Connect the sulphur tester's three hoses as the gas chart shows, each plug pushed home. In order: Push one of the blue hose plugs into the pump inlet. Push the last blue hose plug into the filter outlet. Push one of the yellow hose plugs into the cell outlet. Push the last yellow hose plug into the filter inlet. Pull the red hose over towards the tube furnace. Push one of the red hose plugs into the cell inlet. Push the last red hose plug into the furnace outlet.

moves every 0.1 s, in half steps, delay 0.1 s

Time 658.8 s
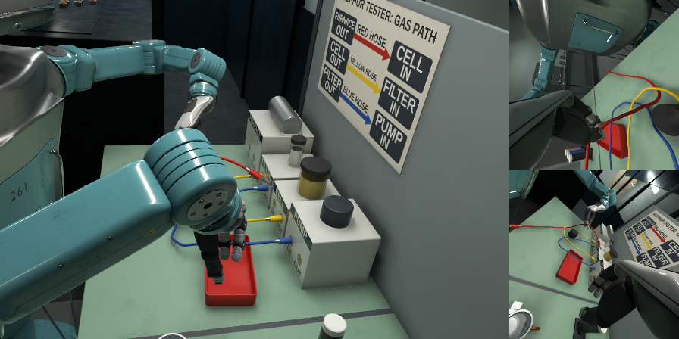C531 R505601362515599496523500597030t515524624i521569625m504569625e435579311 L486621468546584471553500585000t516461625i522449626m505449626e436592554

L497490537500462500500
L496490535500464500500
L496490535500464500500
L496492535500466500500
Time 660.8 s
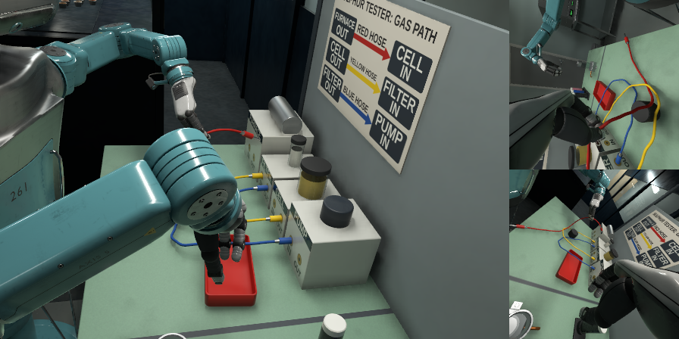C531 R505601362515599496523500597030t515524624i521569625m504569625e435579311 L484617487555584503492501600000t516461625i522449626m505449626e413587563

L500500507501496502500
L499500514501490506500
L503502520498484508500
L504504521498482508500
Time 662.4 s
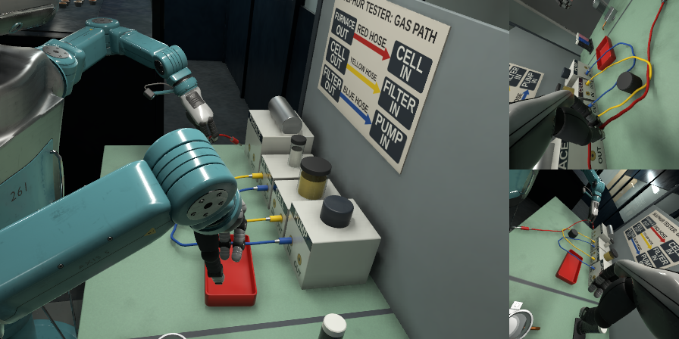C531 R505601362515599496523500597030t515524624i521569625m504569625e435579311 L486634512527593524433500574000t515461625i522449626m505449626e402586565

L505554535498478501500
L504556530498482501500
L504556526498486501500
L504556521501488502500
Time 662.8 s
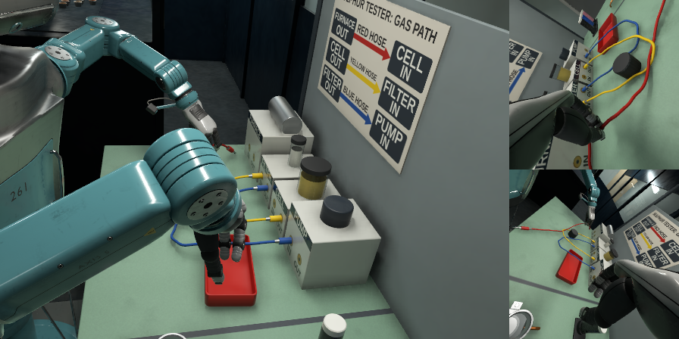C531 R505601362515599496523500597030t515524624i521569625m504569625e435579311 L487646519523594526424500565000t515461625i522449626m505449626e401586565

L503552517501490502500
L504544514500492500500
L502526508
L499510503
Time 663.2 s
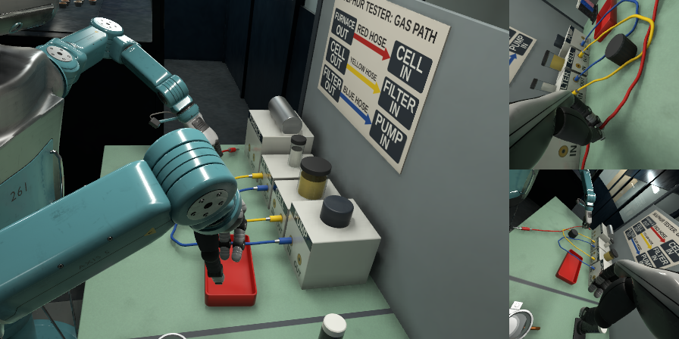C531 R505601362515599496523500597030t515524624i521569625m504569625e435579311 L487655522521594528420500560000t515461625i522449626m505449625e403587565

hold
hold
hold
hold
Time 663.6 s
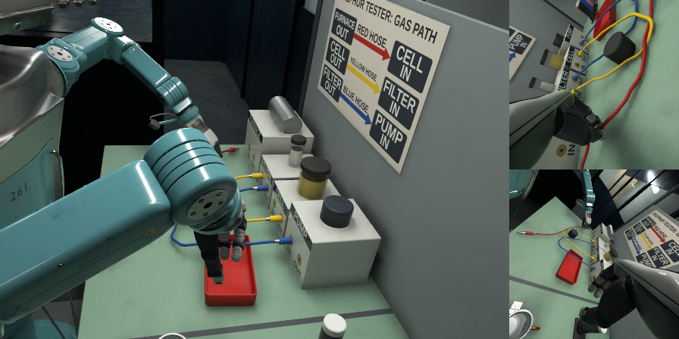C531 R505601362515599496523500597030t515524624i521569625m504569625e435579311 L487655522521594528420500560000t515461625i522449626m505449625e403587565

hold
hold
hold
hold
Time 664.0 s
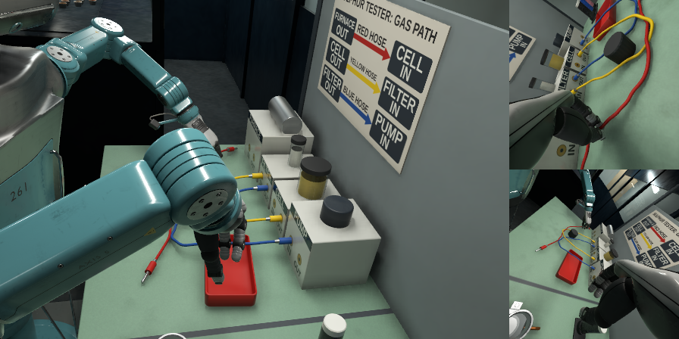C531 R505601362515599496523500597030t515524624i521569625m504569625e435579311 L487655522521594528420500560000t515461625i522449626m505449625e403587565

hold
hold
L496502493497500502500
L492504486495502503500
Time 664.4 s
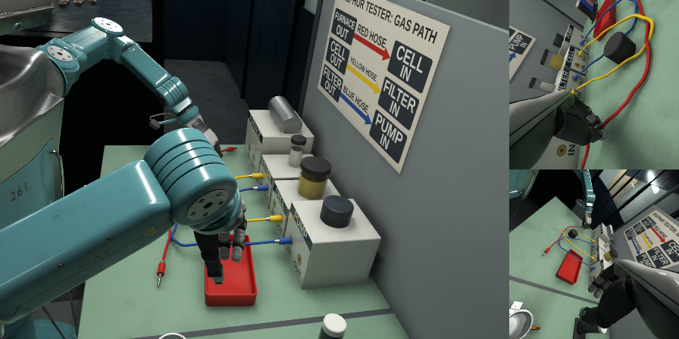C531 R505601362515599496523500597030t515524624i521569625m504569625e435579311 L487655522520594527420500560000t515461625i522449626m505449625e403587565

L488506480496504505500
L484506477494506506500
L483506475493506507500
L484506477493506504500
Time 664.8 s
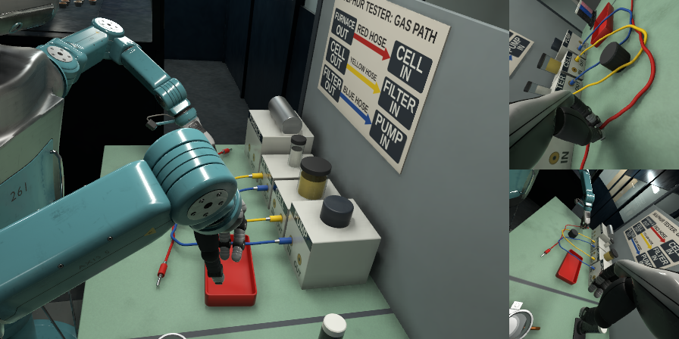C531 R505601362515599496523500597030t515524624i521569625m504569625e435579311 L484656517518596522422500563000t515461625i522449626m505449625e403587565

L485508479493506504500
L487506482495504503500
L494502490497502502500
hold
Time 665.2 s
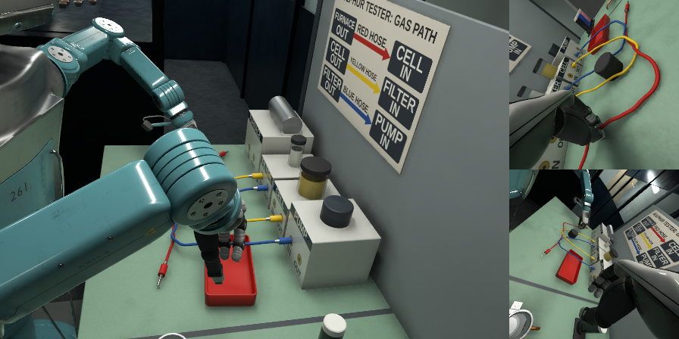C531 R505601362515599496523500597030t515524624i521569625m504569625e435579311 L481658513516597518424500565000t515461625i522449626m505449625e403587565

L500500500
hold
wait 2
Lt501490497i498506498m500501499
Lt500500499i499496500m500493500
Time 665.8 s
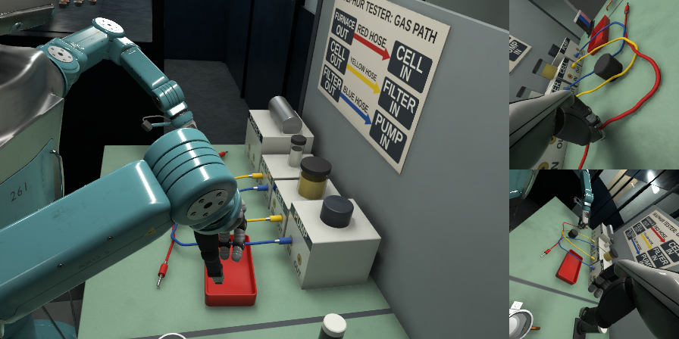C531 R505601362515599496523500597030t515524624i521569625m504569625e435579311 L481658513516597518424501565000t515461625i522449626m505449625e403587565

Lt500511499i499490499m500485500
Lt500514499i500484500m500485500
Li500485500m500489500
Li500492500m500496500
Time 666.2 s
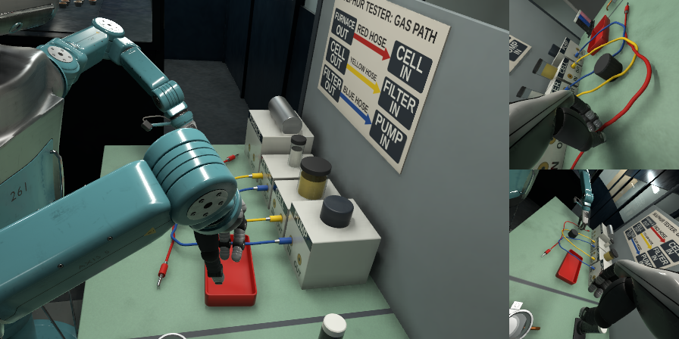C531 R505601362515599496523500597030t515524624i521569625m504569625e435579311 L481658513516597518424501565021t515471624i521437626m504434626e403587565

Lt500502500
hold
hold
hold
L499478498501504502500
